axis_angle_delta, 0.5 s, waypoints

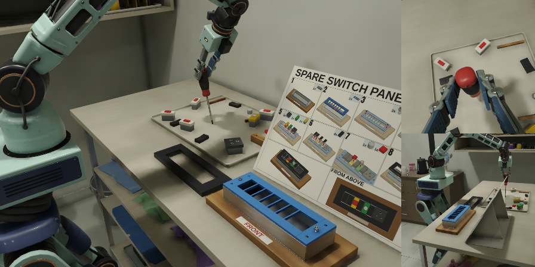R 599 134 190, -3 55 -83, 100 5 0, 33. Base. Camera -73 -866 545, 49 76 -44, 82 -56 -6

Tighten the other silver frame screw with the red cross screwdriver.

position: 0.1 -1.4 -0.1; rotation: -1.00 -0.03 -0.01 15.3; gripper: 3.0
base: 0.0 0.0 0.0
